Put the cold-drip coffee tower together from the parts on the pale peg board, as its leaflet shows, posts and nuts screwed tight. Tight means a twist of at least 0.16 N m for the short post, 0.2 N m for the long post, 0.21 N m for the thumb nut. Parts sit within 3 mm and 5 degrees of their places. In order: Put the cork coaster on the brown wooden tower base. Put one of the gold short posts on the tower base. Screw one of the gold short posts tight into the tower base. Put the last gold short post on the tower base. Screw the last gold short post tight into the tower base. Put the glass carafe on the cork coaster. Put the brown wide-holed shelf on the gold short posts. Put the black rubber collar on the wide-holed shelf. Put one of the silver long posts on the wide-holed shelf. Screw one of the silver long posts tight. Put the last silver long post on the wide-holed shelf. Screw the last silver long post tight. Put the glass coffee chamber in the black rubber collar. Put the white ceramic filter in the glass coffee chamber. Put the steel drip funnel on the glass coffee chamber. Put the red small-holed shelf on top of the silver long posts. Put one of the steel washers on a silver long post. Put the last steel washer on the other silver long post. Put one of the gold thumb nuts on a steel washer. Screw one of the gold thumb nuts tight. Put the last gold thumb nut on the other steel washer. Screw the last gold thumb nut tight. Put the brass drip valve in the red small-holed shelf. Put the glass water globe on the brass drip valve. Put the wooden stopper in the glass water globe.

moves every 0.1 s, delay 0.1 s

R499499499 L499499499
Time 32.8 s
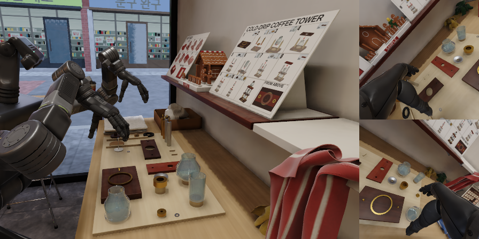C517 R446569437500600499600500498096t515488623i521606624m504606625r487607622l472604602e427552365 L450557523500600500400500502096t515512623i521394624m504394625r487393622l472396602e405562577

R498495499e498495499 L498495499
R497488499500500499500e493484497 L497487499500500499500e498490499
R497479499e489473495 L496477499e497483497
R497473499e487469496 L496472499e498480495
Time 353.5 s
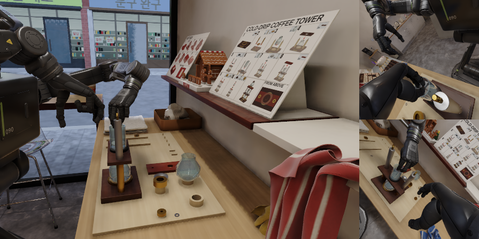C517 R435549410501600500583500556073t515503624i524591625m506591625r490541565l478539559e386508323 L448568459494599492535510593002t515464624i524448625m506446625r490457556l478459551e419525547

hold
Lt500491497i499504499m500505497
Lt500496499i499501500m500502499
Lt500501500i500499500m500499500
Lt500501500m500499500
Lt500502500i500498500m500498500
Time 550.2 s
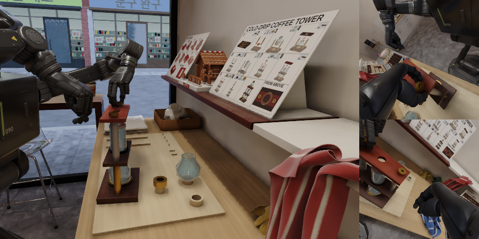C517 R436549408500600499599500515000t514562614i522543622m505536617r490543556l478541551e392507328 L445550477500600500521500598033t516478625i524430626m506429625r490460561l478461556e410524558

L500499499500498500500t499494500i500506500m500505500
Lt500499500i500505500m500505500
L499499500500505500500
L499499501500517499500i499501500m500501500
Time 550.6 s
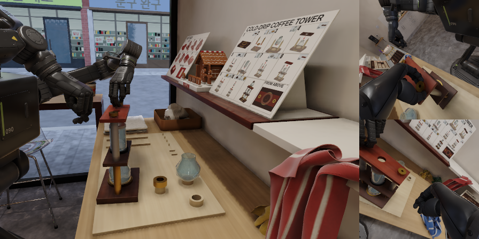C517 R436549408500600499599500515000t514562614i522543622m505536617r490543556l478541551e392507328 L445550477500600499522501598025t515475625i525435626m506434626r490460566l479461560e410524558

L499500501500526500500t500490497i499505498m500503498r500500499l500500499
L500500500500529500500t501482495i498509497m500507497r500500497l500500497e517502481
L499499500500530500500t501480494i498511497m500509496
L498499500501530500500t499484495i498509497m500508497r500500497l501499497
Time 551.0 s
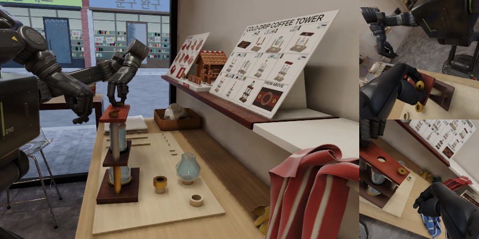C517 R436549408500600499599500515000t514562614i522543622m505536617r490543556l478541551e392507328 L446550477500600499558501581022t517472624i524435626m506435625r490460563l479461557e417526550

L498499500501529500500t499482495i498511497m500508497r500500497l501499497e516500478
L498499500500529500500t499480493i499512496m500509496
L498499500500524500500t498478493i499512496r500500497l500500498
L499499500500513500500m500509497l500500498
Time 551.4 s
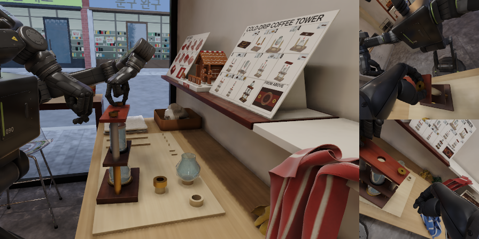C517 R436549408500600499599500515000t514562614i522543622m505536617r490543556l478541551e392507328 L446550477500600499586501552021t518472624i524436625m506436624r490460560l479460554e423526542

Lt496478493r500499497l500500498
L498499501
Ll500499498
L498499501501497500500t497488496i499506498m500505498l500499500
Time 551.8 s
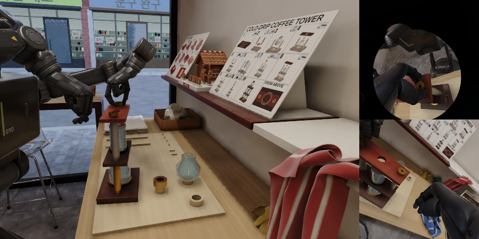C517 R436549408500600499599500515000t514562614i522543622m505536617r490543556l478541551e392507328 L445550477500600499587500549021t518472624i524436625m506436625r490459557l479460552e424526541

L498499501500490500500t500499500i500501500m500501500r500500501l500500501e494498509
L498499501500480500500t500501500i500499500m500499500
L498499501500469500500t501501500i500498500m500498500
L499499501500462500500t501501500i500497500m500498500e480498528
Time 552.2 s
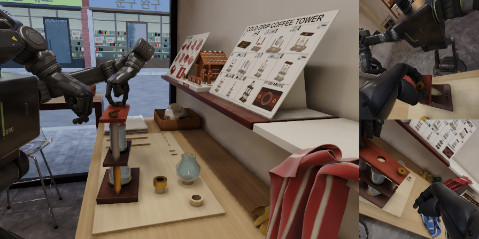C517 R436549408500600499599500515000t514562614i522543622m505536617r490543556l478541551e392507328 L445550477500600500570500571025t518475625i524435625m505434625r490459558l478460553e420526547

L500499500499460500500t501501500i500497500m500497500
L500499500499464499500t499505500i500494500m500494500r500500502l500500502
L500499500499472499500t498504500m501494500l500500503e482495517
L500498500499482500500t497494500i499505500m501504500r500501507l501501506
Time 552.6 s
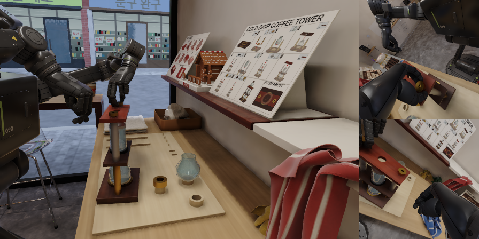C517 R436549408500600499599500515000t514562614i522543622m505536617r490543556l478541551e392507328 L445550477501600500526500597035t518478625i524429625m506428625r490459560l478460555e411524557

L499498500500492500500t497494500i499505500m501504500
L499499499t498494500i500505500m500505500
Lt499500500i500500499m500505500
L499500500500506500500
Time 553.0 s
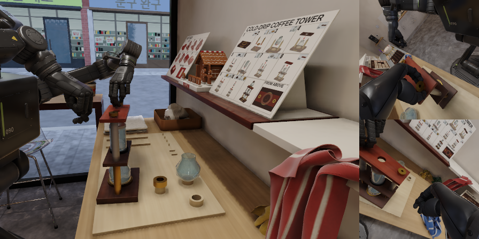C517 R436549408500600499599500515000t514562614i522543622m505536617r490543556l478541551e392507328 L445550477500600500519500598026t515474625i524433625m506433625r490460566l479461559e409524558

L499499500500517500500t500495499i500502500m500501500
L499500500500526500500t501486497i499506500m500504498r500499498l500500499
L499500500500529500500t501485496i499507499m500505497r500500497l500500497
L499499500500530500500t500484495i499507498m500507497e517501481
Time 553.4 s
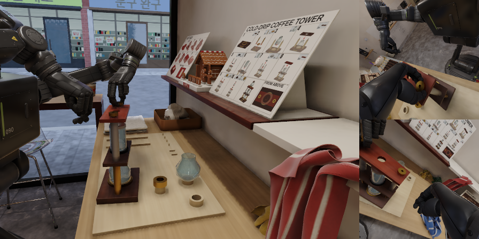C517 R436549408500600499599500515000t514562614i522543622m505536617r490543556l478541551e392507328 L446550477500600499549500587022t517472625i524434626m506434625r490460564l479461558e415526553

L498499500500530500500t499483495i499509497m500507497r500500497l501500497
L497499500500529500500t497482494i499510497m500508497r500500497
L498499500500529500500t496480493i499510497m500509496l501499498e515500478
L499499499501524500500t495478492m500510496r500500497l500500498
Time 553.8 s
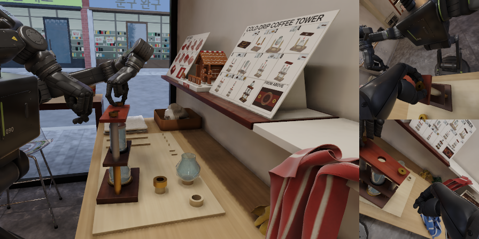C517 R436549408500600499599500515000t514562614i522543622m505536617r490543556l478541551e392507328 L445550477500600499581501558020t520471624i524437625m506434625r490460560l479460555e422526544

L499499499501513500500t494479493l500500498
L499499499t493479493r500499497l500500498
hold
Lt491479493l500499499
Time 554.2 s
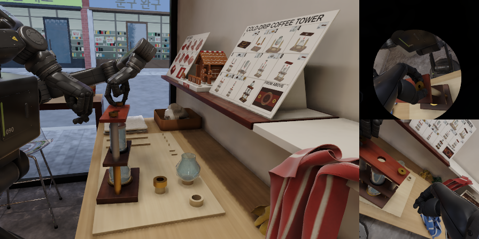C517 R436549408500600499599500515000t514562614i522543622m505536617r490543556l478541551e392507328 L445550477500600499587501549020t521470624i524437625m506435625r491459557l479460552e424526541

L499499499500497500500t495488497i499504499m500506498
L499499499500490500500t500499500i500501500m500501500r500500501l500500501
L499499499500480499500t500501500i500499500m500499500
L499499500500469499500t500501500i500498500m500498500e484496524
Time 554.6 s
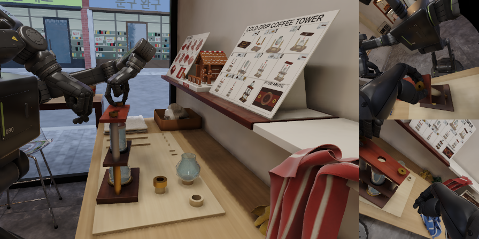C517 R436549408500600499599500515000t514562614i522543622m505536617r490543556l478541551e392507328 L445550477500600500579500561023t521473625i524436625m506434625r491459558l479460553e422526544

L499499500500462500500t500501500i500498500m500498500
L499499500499460500500t500501500i500498500m500497500
L499499500499463500500t498506499i500494500m500494500r500500502l500500502
L499499500499472500500t495507499m500496500r500501504l501502503e482497518
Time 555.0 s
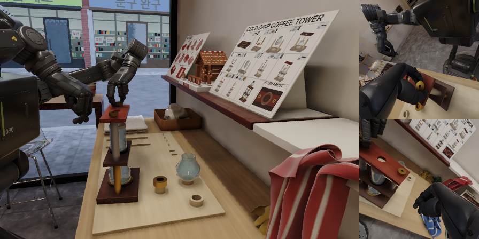C517 R436549408500600499599500515000t514562614i522543622m505536617r490543556l478541551e392507328 L445550477500600500535500594029t521475625i524432625m506430625r491459559l478460554e413525555

L499499500500482500500t494495500i500504501m500504501r499501507l500501506
L499499500500492500500t496496500i500504500m500504500
Lt498495500i500505500m500505500
L499499500t499500500i500506500m500505500
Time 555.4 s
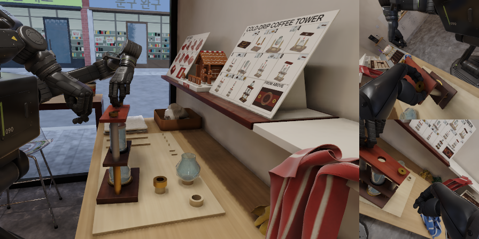C517 R436549408500600499599500515000t514562614i522543622m505536617r490543556l478541551e392507328 L445550477500600500519500598026t515474624i524433625m506432625r490460565l478461559e410524558

hold
Lt500496499i499502499m500502499
Lt502482495i498506497m500506497r500499498l501500498
Lt503471490i498512495m500512494r500500497
L499499500500506499500t503468488i498515495m500514494l501499497
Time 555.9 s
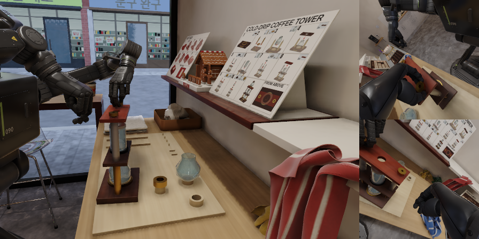C517 R436549408500600499599500515000t514562614i522543622m505536617r490543556l478541551e392507328 L445550477500600500519500598023t515473624i524435625m506434625r490460564l479461558e410524558

L499499500500517499500i498516494m499515493r500500497
L499499499500526500500m499516493r500500497l501500498
L499499499500529500500i497515495l500500498e518501480
L499498499500530500500t499471488r500499497l500500498
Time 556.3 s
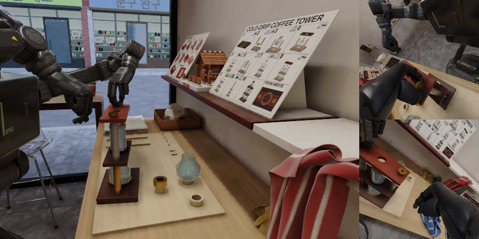C517 R436549408500600499599500515000t514562614i522543622m505536617r490543556l478541551e392507328 L445550477500600499544500590019t520471624i525437625m505436625r490460561l479460556e415525553

L499498500500530500500t496471488m501513494r500499497l500500498
L499499500500530500500t493471488l500499498e517500477
L498499500501530500500
L497499500501525500500t492471488i497517494m500512495r500499498l500499498
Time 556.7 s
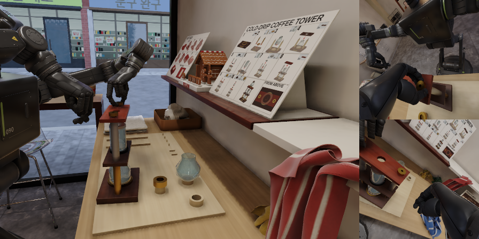C517 R436549408500600499599500515000t514562614i522543622m505536617r490543556l478541551e392507328 L446550476500600499578501563020t522471624i524435625m506437624r490459558l478460553e422526543

hold
L498499501500504500500t490470488r500499499l500499499
hold
Lt489470487r500498499
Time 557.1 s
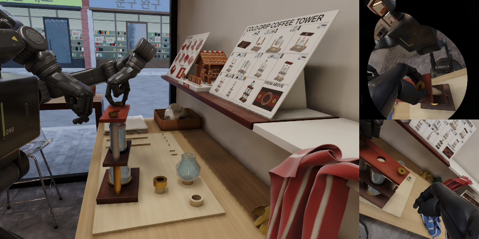C517 R436549408500600499599500515000t514562614i522543622m505536617r490543556l478541551e392507328 L446550476500600499587501549020t522471624i523435625m505437624r490458556l478458551e424526541

L498499501500497500500t495483495i499509498m501506498r500499500
L497499502500489500500t500498500i500501500m500501500r500501500
L497499502500479500500t500501500i500499500m500499500e488497518
L498499501500469500500t501501500i500498500
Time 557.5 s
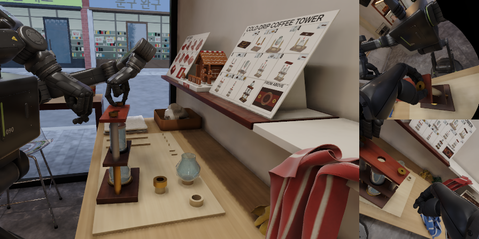C517 R436549408500600499599500515000t514562614i522543622m505536617r490543556l478541551e392507328 L445550476500600499582501558022t522473625i523435626m505436625r490458556l478458551e421526545

L499499501500462500500t501500499i500497500m500499499
L500499501500460500500t501501499i500496500m500498499e476497528
L500499501500463499500t498506500i500494500m500493500r500500503l501502502
L500499500499471499500t495505501m501492501r500501504l500501503
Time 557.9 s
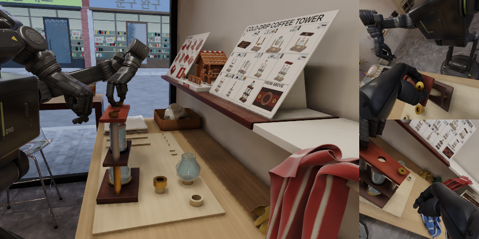C517 R436549408500600499599500515000t514562614i522543622m505536617r490543556l478541551e392507328 L445550477500600500541500591027t522475624i523432625m505433624r490459556l478458551e412524555

L500499500499481500500t493496501i500505500m501498501r500501509l501502508
Lt495494500i500505500m501499500
Lt497493500i500506500
Lt499494500i500506500m500499500
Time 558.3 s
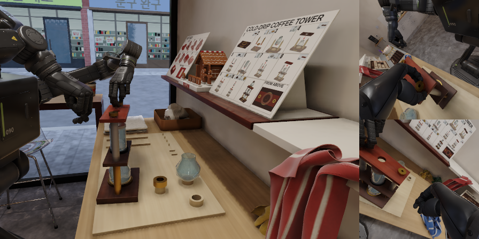C517 R436549408500600499599500515000t514562614i522543622m505536617r490543556l478541551e392507328 L445550477500600499519501598028t516473625i524433626m506428625r490460565l479461559e410524558

Lt500495499i500503499m500502500
Lt501483494i499508497m500508498r500500498l500500498
Lt503472489i498514495m499513496r500500497
Lt503469487i497516494m499513495l501500497
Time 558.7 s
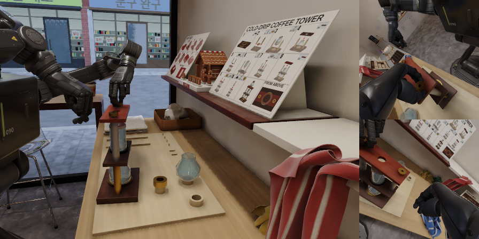C517 R436549408500600499599500515000t514562614i522543622m505536617r490543556l478541551e392507328 L445550477500600499519501598022t516470624i524434625m506432624r490460565l479461559e409524558

L499499499500505500500i497518494m500512496r500500497
L499499499500516499500m500512496r500500497l501499497
L499499498500526499500r500500497e516501484
L499499499500530500500m500511496r500500497l500500498
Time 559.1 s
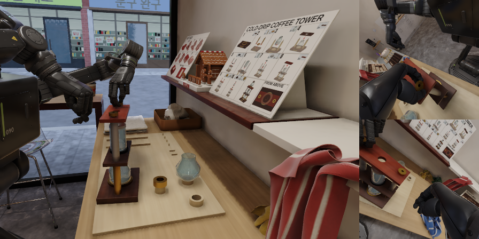C517 R436549408500600499599500515000t514562614i522543622m505536617r490543556l478541551e392507328 L445550477501600499534501594021t518470624i524434625m506433624r490460561l479460555e413525555

L498499499501531500500t499470487r500499497l500500498
L499499499501530500500e518499477
L500499498500529500500t496471488r499499498l500499498
L499499498500530500500
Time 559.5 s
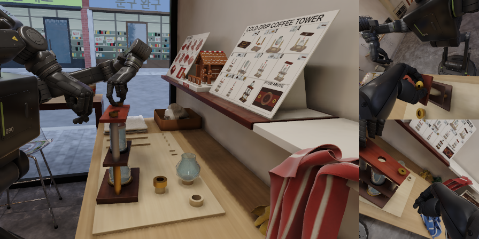C517 R436549408500600499599500515000t514562614i522543622m505536617r490543556l478541551e392506328 L445550477500600499571500571018t523468623i523436625m505434624r491459558l479460553e420525546

L499498498500524500500t491472488r500499499
L501498496500513500500i498513496r500499499l500499499
Lt490474489m500511496
L500498496
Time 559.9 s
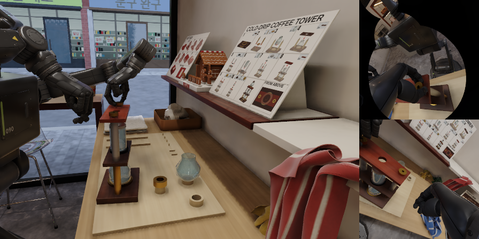C517 R436549409500600499599500515000t514562614i522543622m505536617r490543556l478541551e392506328 L445550478499600499587501549014t524466623i523439625m506434624r490458556l478459551e424526541

Lt488475489i498512495r500499499
L500498496500497499500t495486495i499507497m500506497r500499500
L500498496500489499500t499499500i500501500m500501500r500500501e494495508
L499498497500476499500t500501500i500499500m500499500r500501500
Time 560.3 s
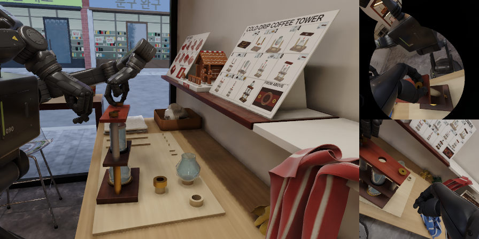C517 R436549409500600499599500515000t514562614i522543622m505536617r490543556l478541551e392506328 L445550478499600499584501554016t524467624i524439625m505433624r490457556l478458551e423526543

L500498498500459499500t500501499i500498500m500499500
L500499498500454500500t499500499i499498500m500498500e475499532
L500498499500465500500t500500499i499499500m500497500
L499498500499480500500t491502501m501503501r500501510l501503509
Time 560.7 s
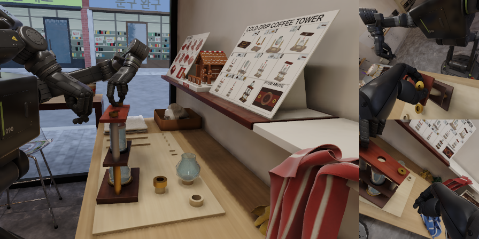C517 R436549408500600499599500515000t514562614i522543622m505536617r490543556l478541551e392507328 L445550477500600500543500590024t523471624i523434625m505431624r490458556l478458551e414525554

L499499500499491500500t492502501m501503501
L500499499500502499500t493502501i501500500
L500499500500514499500t499494499i500502500
L500499500500521500500t502481495i499508498m500506498r500500498l500499498e511498486
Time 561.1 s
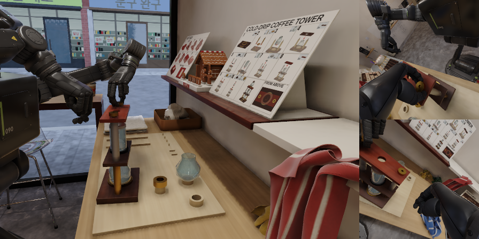C517 R436549408500600499599500515000t514562614i522543622m505536617r490543556l478541551e392506328 L445550477501600499544500590025t516474625i524434626m506433625r490459566l479461560e414525554

L500500499500523500500t504470489i498515495m499512495r500500497l500500497
L500499498500524500500t503469487i498517494m499514494l501500497
L499499498500525500500t501469487i498518494m499515494r500500497l501500497
L499499498500524500500m500514494r500500497
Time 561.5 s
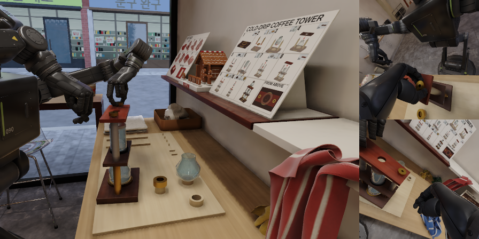C517 R436549408500600499599500515000t514562614i522543622m505536617r490543556l478541551e392507328 L446550477500600499572501570019t523469624i524435625m505436624r490459562l479461556e420525547

L499499498501524500500t496471488l500500498
L498499498501520500500t494471488m501511495r500500497l500500498
L498499499500511500500
Lt490470488i497518494m501509496r500499497l500499498
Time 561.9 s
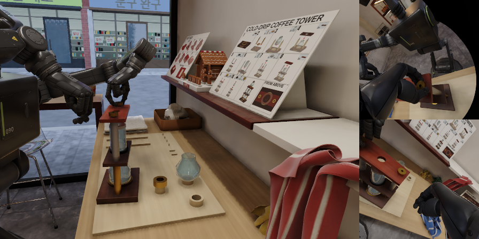C517 R436549408500600499599500515000t514562614i522543622m505536617r490543556l478541551e392507328 L446550476500600499587501549018t527469624i524435625m505438624r491460559l479461554e424526540

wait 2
Lt489470487r499499499l500499499
hold
L499498499e500495498
Lt488470487r500499499l500499499
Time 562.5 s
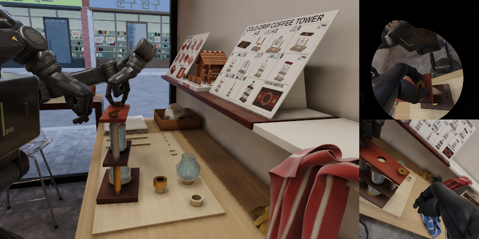C517 R436549408500600499599500515000t514562614i522543622m505536617r490543556l478541551e392506328 L446550476500600499587501549018t526469624i524435625m505438624r490458557l478459552e424525540

L499499498
L499499498
hold
Lt488470487
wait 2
Lt495483495i498511497m501505498
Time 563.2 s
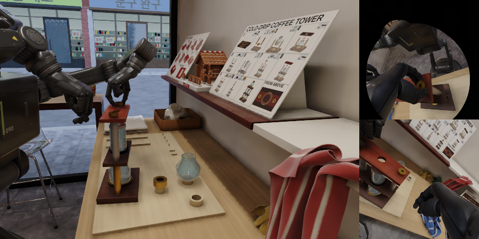C517 R436549408500600499599500515000t514562614i522543622m505536617r490543556l478541551e392506328 L446550476500600499587501549019t523470624i524434626m505437624r490457556l478458551e424525540

Lt500498500i500501500m500501500
Lt501500500i500499500m500499500
Lt500501500i500498500m500498500
Li500498500m500497500
Lt498501499i500497500m500497500
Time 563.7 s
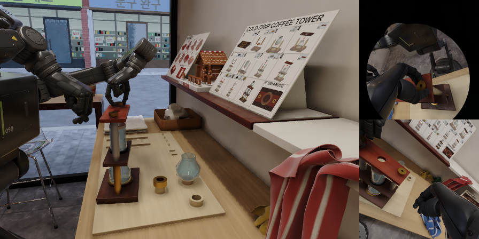C517 R436549408500600499599500515000t514562614i522543622m505536617r490543556l478541551e392506328 L446550476500600499587501549025t525473625i524432626m505435624r490457556l478458551e424525540

Lt495508500i500493500m500492501r500502502l500501501
Lt491512500i500492500m500490501r500502506l501502505
L499499500t491509500m501492501r500500505l500501504
Lt495503500m501496500r500500503l501502504
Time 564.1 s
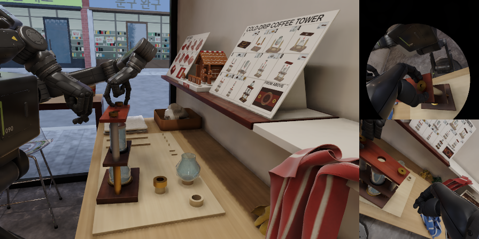C517 R436549408500600499599500515000t514562614i522543622m505536617r490543556l478541551e392506328 L446550475500600499587501549044t517483624i524424626m505425625r490459561l478460555e424525540

Lr500500502l501502503
Lr500500502l501501503
L499493500r500500502
L499481498500499500500r500500502
